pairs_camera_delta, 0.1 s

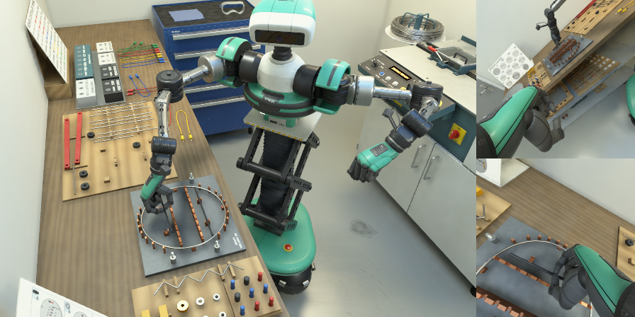R -234 167 1243, 39 77 50, -89 46 -3, 0, tips 18 37 106, 19 52 108, 7 45 64, -10 43 56, -22 42 52. L 370 63 1162, -2 78 62, 97 -13 20, 5, tips 18 -32 106, 18 -61 108, 6 -44 74, -10 -41 66, -22 -39 59. Base. Camera 965, 1 -78 -63

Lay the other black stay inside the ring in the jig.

R: position x=+0 y=+4 z=-1 rotation rx=+0.0 ry=+0.4 rz=+0.3 grip=+1 thumb thumb_x=+0 thumb_y=+4 thumb_z=-2 index index_x=+0 index_y=-4 index_z=-2 middle middle_x=+0 middle_y=+0 middle_z=+0 ring ring_x=+0 ring_y=-1 ring_z=+0 little little_x=+0 little_y=+0 little_z=+0 | L: position x=+0 y=+0 z=+0 grip=+1 thumb thumb_x=+0 thumb_y=+1 thumb_z=+0 index index_x=+0 index_y=+1 index_z=+0 middle middle_x=+0 middle_y=+0 middle_z=+0 ring ring_x=+0 ring_y=+0 ring_z=+0 little little_x=+0 little_y=+0 little_z=-1 | base forward=+0 left=+0 turn_left=+0.0
